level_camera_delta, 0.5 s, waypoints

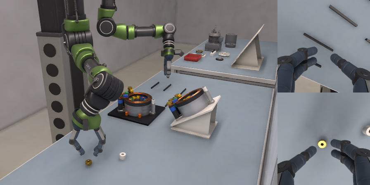R -164 511 734, 0 100 1, 99 0 11, 28, tips 0 -23 146, 12 22 147, -12 22 147. L 163 472 1414, 0 100 0, -3 0 -100, 26, tips 0 22 146, 12 -21 147, -12 -21 147. Base. Camera 1365, 0 38 92, 100 0 0

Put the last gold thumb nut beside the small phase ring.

R496539495499502500499t500500500i500500500m500500500 L500500500500500500499t500500500i500500500m500500501 B500500500
